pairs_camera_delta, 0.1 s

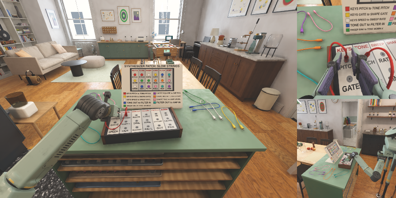R -179 74 651, 5 19 98, 100 3 -5, 24. Base. Head -1 31. Camera 490, 0 -86 -52

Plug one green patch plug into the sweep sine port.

position x=-1 y=-2 z=-6 rotation rx=+0.1 ry=-0.1 rz=+0.1 grip=-1
